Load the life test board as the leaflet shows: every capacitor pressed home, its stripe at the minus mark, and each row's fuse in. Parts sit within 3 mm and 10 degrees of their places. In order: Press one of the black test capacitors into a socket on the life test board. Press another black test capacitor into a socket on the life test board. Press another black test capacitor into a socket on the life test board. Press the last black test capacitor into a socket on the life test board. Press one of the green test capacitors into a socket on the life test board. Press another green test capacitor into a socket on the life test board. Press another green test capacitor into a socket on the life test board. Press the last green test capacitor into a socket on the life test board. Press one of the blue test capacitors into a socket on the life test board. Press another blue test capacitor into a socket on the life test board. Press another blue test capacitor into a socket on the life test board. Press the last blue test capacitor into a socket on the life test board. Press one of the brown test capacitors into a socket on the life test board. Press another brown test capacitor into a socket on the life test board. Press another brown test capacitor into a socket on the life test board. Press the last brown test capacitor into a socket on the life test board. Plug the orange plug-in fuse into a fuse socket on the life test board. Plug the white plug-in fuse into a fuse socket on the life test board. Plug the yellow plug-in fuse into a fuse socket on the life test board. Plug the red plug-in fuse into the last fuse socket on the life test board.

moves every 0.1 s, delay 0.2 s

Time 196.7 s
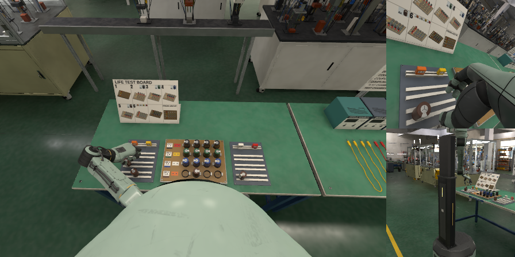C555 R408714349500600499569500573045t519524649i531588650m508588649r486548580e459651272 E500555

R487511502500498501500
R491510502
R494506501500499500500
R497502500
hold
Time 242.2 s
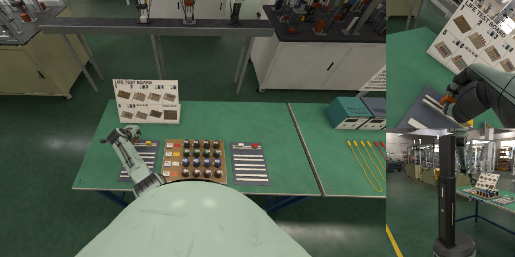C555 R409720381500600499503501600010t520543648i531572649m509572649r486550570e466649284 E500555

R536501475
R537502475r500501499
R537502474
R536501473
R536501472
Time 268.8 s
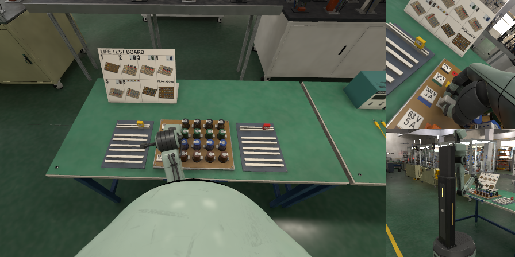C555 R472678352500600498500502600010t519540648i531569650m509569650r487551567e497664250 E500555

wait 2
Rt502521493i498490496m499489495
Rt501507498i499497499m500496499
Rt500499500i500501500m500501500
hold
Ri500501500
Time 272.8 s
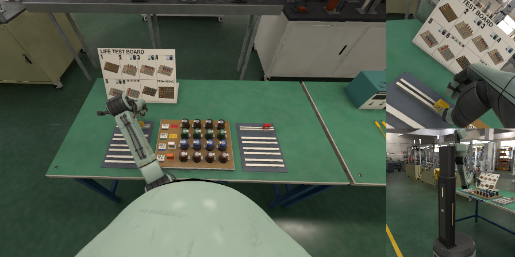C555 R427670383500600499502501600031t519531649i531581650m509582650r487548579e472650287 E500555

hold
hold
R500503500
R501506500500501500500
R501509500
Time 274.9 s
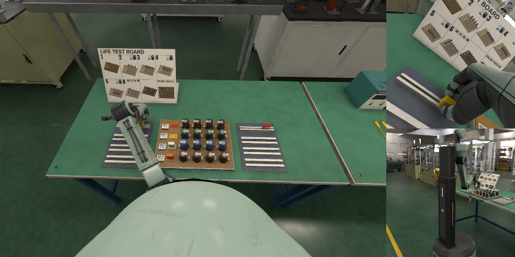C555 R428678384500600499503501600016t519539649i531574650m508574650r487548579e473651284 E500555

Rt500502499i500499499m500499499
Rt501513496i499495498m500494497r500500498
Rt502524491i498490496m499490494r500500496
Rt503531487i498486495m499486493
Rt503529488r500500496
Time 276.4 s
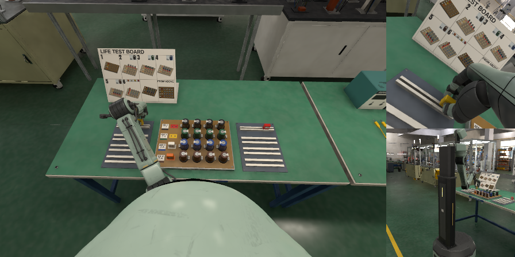C555 R429672383500600500503500600010t519542648i530572650m507571649r487550568e473651285 E500555

R537490486
R542498484500499500500
R544502482
R543502482499499499500
R540501484
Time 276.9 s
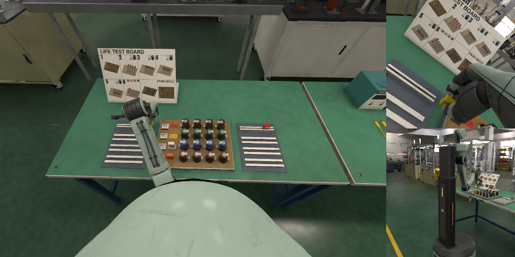C555 R451667374499600500501500600010t519542648i531571650m507571649r486551567e483656278 E500555

R537500485499499500500
R532501487
R527503490
R521506493
R515509495500500499500
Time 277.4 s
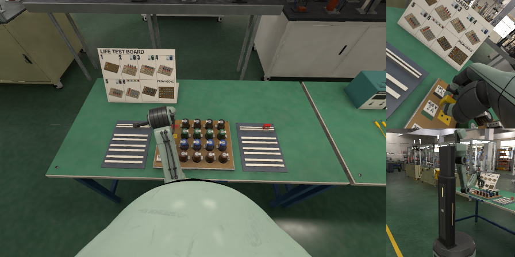C555 R468668368499600500500500600010t519542648i531571650m507571649r486551567e492660269 E500555

R507509498
R502508500
hold
R500501500
hold
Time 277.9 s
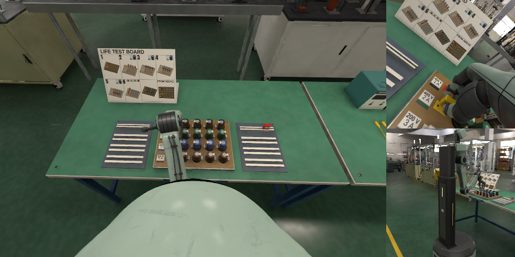C555 R472672366500600500500500600010t519542648i531571650m507571649r486551567e494661265 E500555

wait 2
R500501500501500500500
R501502499503500500500
R501503499503500500500
R501503499503501500500
hold
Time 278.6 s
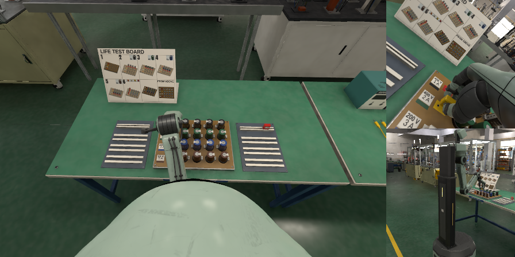C555 R472672366500600503500497600010t519542648i531571650m507571649r486551567e494662263 E500555

hold
hold
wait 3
R500501501500500501500
R500503501
R500505501
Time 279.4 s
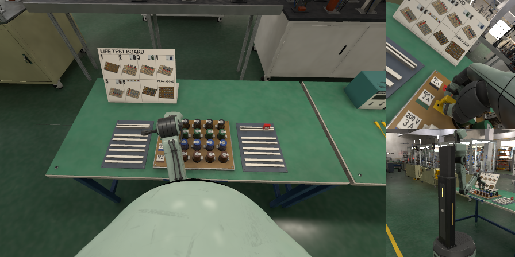C555 R472673366499600504500496600010t519542648i531571650m507571649r486551567e494662262 E500555

R500505500
R501505500t502528489i497484494m500486494
R501505500
R500504501
R500506501
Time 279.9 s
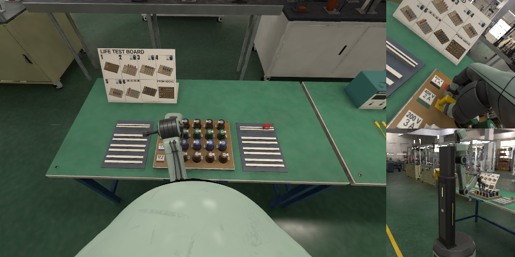C555 R472675367499600504500496600010t519542648i530571650m507571650r486551567e495662261 E500555

R501507501
R501507501
R501507500
R500509500
R500511501
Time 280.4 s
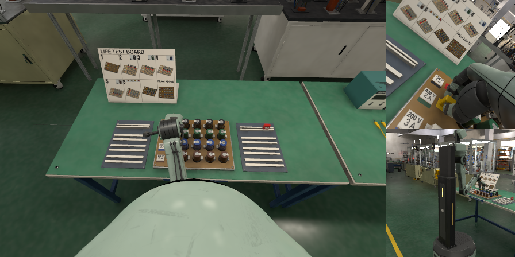C555 R472677367499600505501495600010t519542648i530571650m508571650r486551567e495662260 E500555

R501512501
R501511501
R500501501
Rt504529488i499486495
R501501501
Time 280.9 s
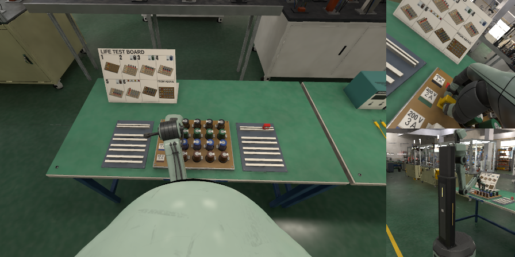C555 R472678367499600505501495600010t519542648i530571650m508571650r486551567e495662260 E500555

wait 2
R500501501
Rt501517494i498492497m500492496
Rt500502500i500499500m500499500
Rt500499500i500501500m500501500
R501501500
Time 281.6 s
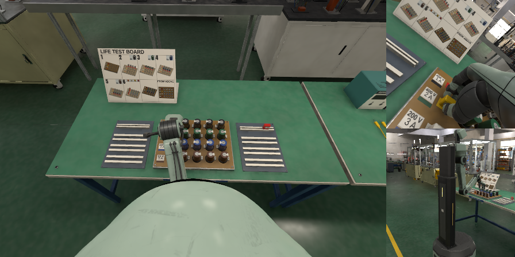C555 R472678367499600504501496600013t520540649i531572650m508572650r486551567e495662260 E500555

Ri500501500m500501500
R500501500t500500499i500501500m500501500
Rt500496500i500505500m500505500
Rt500491500i500508500m500508500r500498505
Rt500491500m500508500r500499506
Rt500495500m500504500r500500508
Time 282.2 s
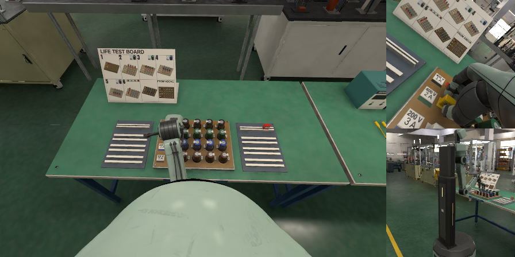C555 R472678367499600504501496600023t520536649i531577650m508577650r487551568e495662259 E500555

Rr500499507
hold
Ri499500500r500498504
hold
hold
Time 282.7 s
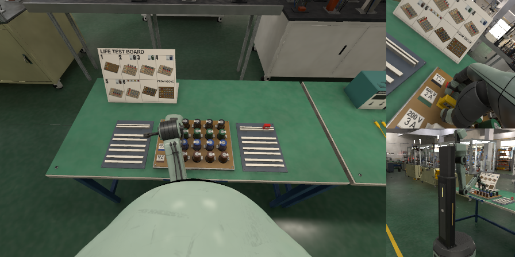C555 R472678367499600504500496600032t520531649i531581650m508581650r487548579e495662259 E500555

R500496500
R500490500499500500500
R500483500
R500478500
R505473500
R513470501
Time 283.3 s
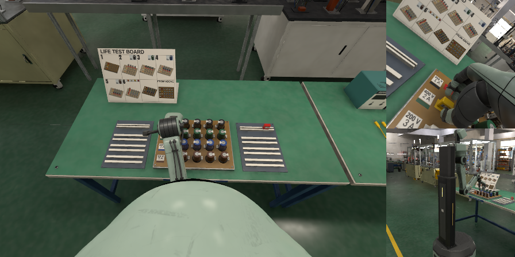C555 R472672367499600504500496600032t520531649i530581650m508581650r487548580e494662263 E500555

R527479503
R540489505499500500500
R547495506
R548498506
R548500506499501499500
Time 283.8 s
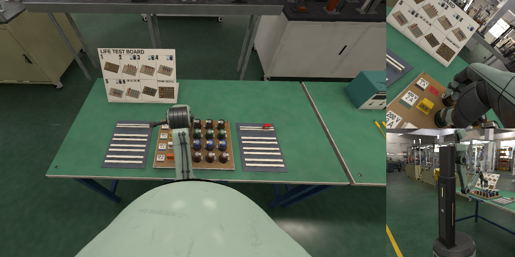C555 R486662368499600503500497600032t520531649i530581650m508581650r487548580e498660270 E500555

R548501506
R547502506
R546501505
R547501505
R548500505
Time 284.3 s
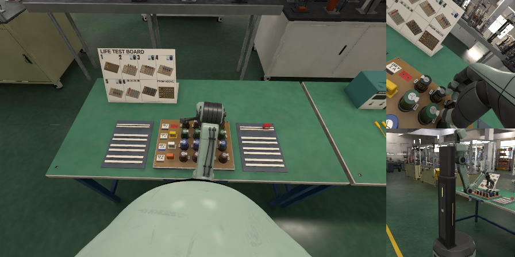C555 R513662372499600502501498600032t520531649i530581650m508581650r487548580e506659274 E500555

R547499505
R546500505499501499500
R546500505
R547500505
R546500504
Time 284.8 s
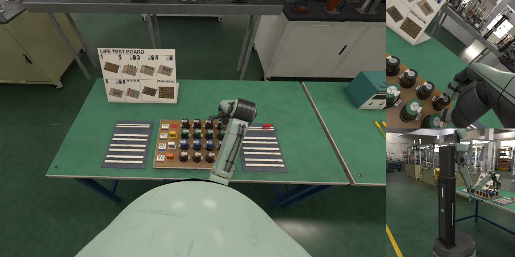C555 R539662375499600501501499600032t520531649i530581650m508581650r487548580e517655280 E500555

R545499504
R546499505
R547500505500501500500
R547500505
R546499504
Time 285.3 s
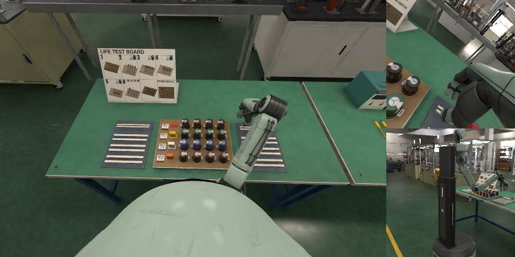C555 R565662377499600501502499600032t520531649i530581650m508581650r487548580e530649286 E500555

R541499503500500499500
R536500502
R528507502
R521514501500501499500
R514516501
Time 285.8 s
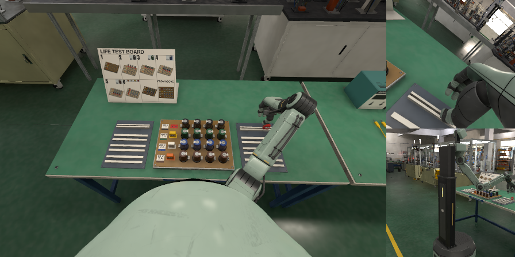C555 R588662379499600500502500600032t520531649i530581650m508581650r487548580e542641290 E500555

R509513501
R506510501500500499500
R504507501
hold
hold
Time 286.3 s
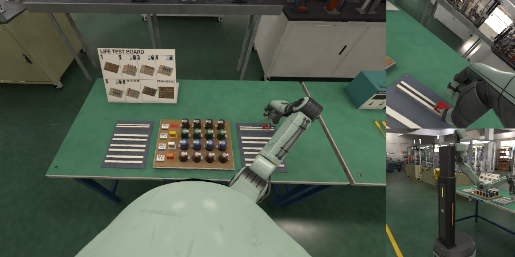C555 R594670380500600500502500600032t520531649i530581650m508581650r487548580e544640290 E500555

hold
R500503500
R500506500
R500509500
R500511500
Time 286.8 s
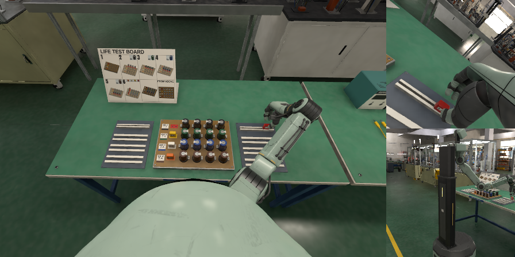C555 R595671380500600500502500600032t520531649i530581650m508581650r487548580e543640290 E500555

R500512500500501500500
R500510500
R500509500500500500500
R500507500
R500504500
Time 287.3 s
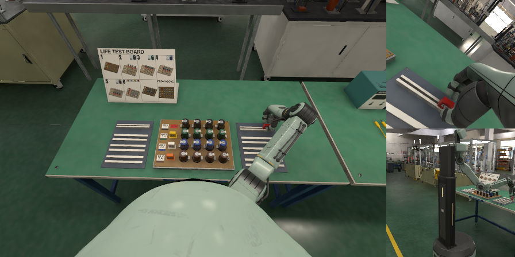C555 R595677380500600500503500600032t520531649i530581650m508581650r487548580e543642289 E500555

R500502500
hold
hold
R500500500t500501500i500498500m500498500
Rt500505500i500495500m500494500
Ri500495500
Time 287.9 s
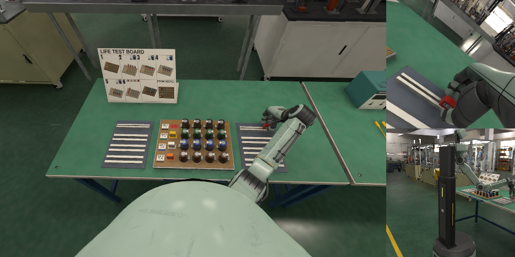C555 R595679380500600500503500600031t520531649i530581650m508581650r487548580e542642288 E500555

Rt500504500i500495500m500494500
Rt500504500i500495500m500494500
Ri500494500m500494500
Rt500504500i500494500m500494500
Rt500504500i500494499m500499499
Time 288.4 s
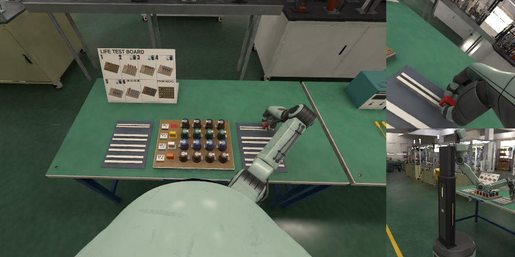C555 R595679380500600500503500600015t520537649i530572650m508571651r487548580e542642288 E500555

Rt500505499i500497499m500497498
Rt501516495i499493497m499492496r500501497
Rt503527490i498488495m499486494r500500496
Rt503529488i497486494m499485493
Rt503529489i497485495m499484493r500500497
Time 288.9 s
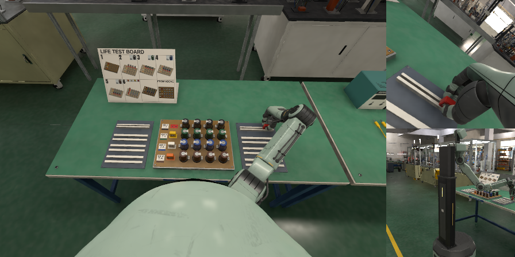C555 R595679380500600500503500600011t520540648i531570650m508569650r487549577e542642288 E500555

Rr500500497
R500496500t503528489i498485494r500500497
R500491499r500501497
R500483499r500501497
R499476499
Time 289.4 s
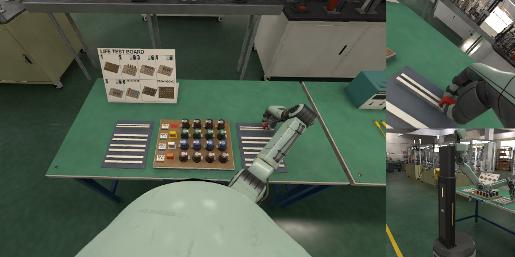C555 R595677380500600500503500600010t520540648i531569650m508569650r487549573e542642289 E500555

R496469499r500501497
R490466500
R479471502
R468479503r500502498
R459489502
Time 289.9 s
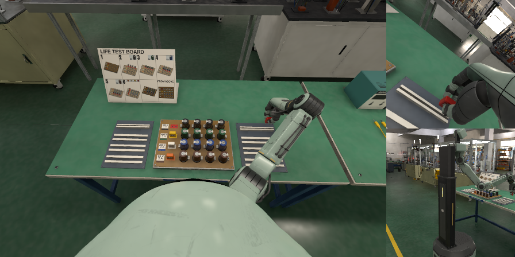C555 R590661380500600500503500600010t520540648i531569650m508569650r487550569e542640291 E500555

R454497501
R453501501
R454502501
R454501502
R454500502
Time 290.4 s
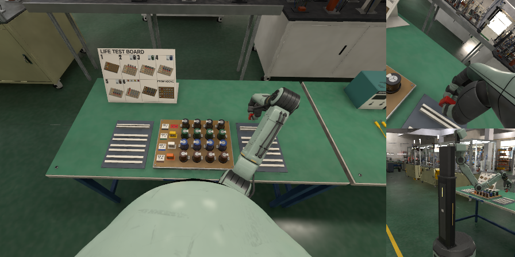C555 R566659381500600500503500600010t520540648i531569650m508569650r487552567e530647289 E500555

R454499501
R454499501
R455500501
R455500501500499501500
R455500501
